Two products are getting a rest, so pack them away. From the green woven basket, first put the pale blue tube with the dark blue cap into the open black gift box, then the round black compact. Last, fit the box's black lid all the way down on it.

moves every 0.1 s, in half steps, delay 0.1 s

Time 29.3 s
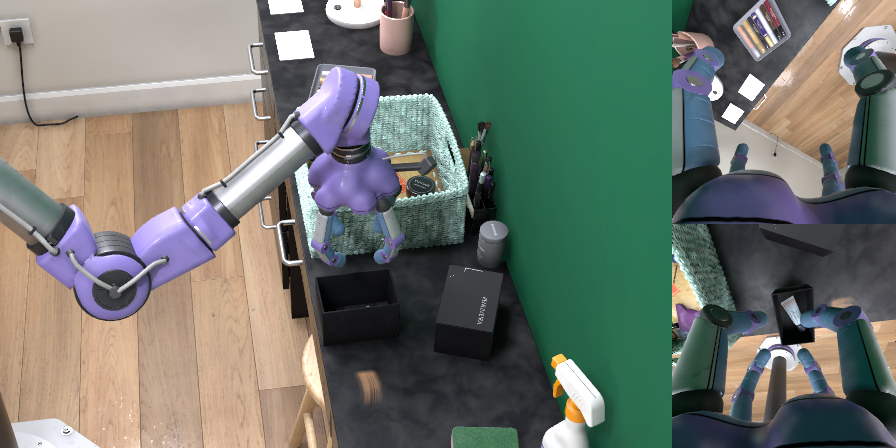C543 R507799562509600503427509433067t500457679i543500678m500543678r456500678 L469758711500600500506500400195t500610679i610500679m500390679r390500679

R494484618510568500500t500503499i495500499m500495499r506500499
R496496612508568504500t500498501i503500501m500503501r498500501
R496500608508570508500i503500501
R496500608504570510500
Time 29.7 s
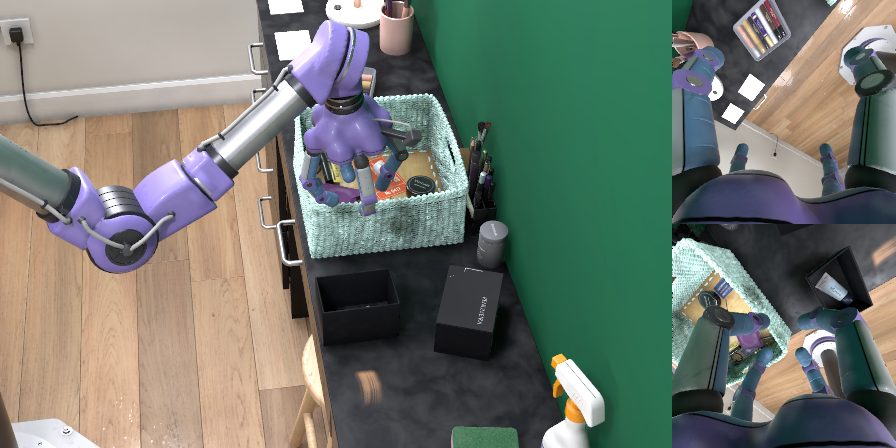C543 R507796583511599505405512470061t500460678i540500678m500540678r461500678 L469758711500600500506500400195t500610679i610500679m500390679r390500679

R496498608500568514500
R496502614498568514500
R496508620496570512500
R496530618498564506500
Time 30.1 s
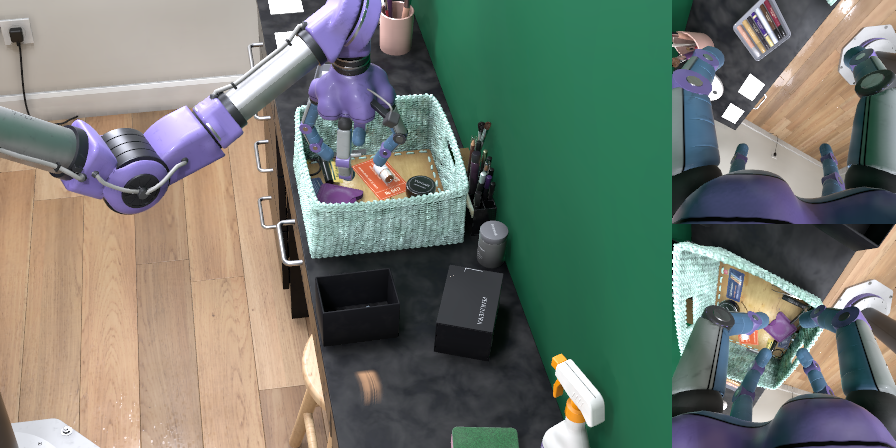C543 R506797609502600501404502527066t500458679i543500679m500543679r458500678 L469758711500600500506500400195t500610679i610500679m500390679r390500679

R496564604498556502500
R497600570500540500500
R499622534
R500622506
